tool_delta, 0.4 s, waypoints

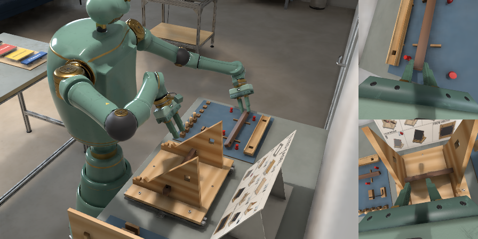R 18 825 1124, 45 87 -21, -42 0 -91, 40. L 353 1005 1560, 21 73 -65, -76 54 36, 24. Base. Camera 1037, 1 56 83, 100 -2 0

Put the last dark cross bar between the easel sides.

L506498490500500500476 B500500500
